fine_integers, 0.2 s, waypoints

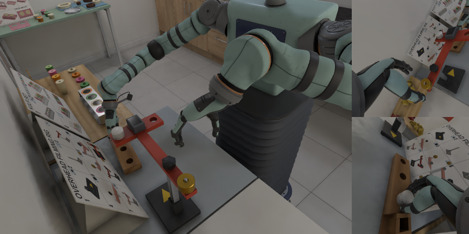R 547 -327 54, 0 0 -100, 71 71 0, 31, tips 12 16 105, 21 61 106, 5 60 106. L 539 170 383, 0 0 -100, -88 48 0, 64, tips 13 -1 104, 20 -78 106, 5 -78 105. Base. Camera 796 450 761, -45 -62 -64, -76 65 -9
54669,-32728,5382,12021,28992,7,3150,1226,1621,10496,2054,6053,10552,542,6009,10555,53923,17027,38267,-15949,27048,20,6435,1306,-66,10445,2036,-7751,10567,527,-7771,10512,0,0,0

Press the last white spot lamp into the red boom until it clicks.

54653,-32757,5380,12024,28989,3,1650,1326,2421,10296,1954,5653,10452,541,5807,10508,53904,17038,38271,-15948,27049,17,6441,1312,-59,10444,2034,-7769,10565,524,-7791,10513,35,71,0
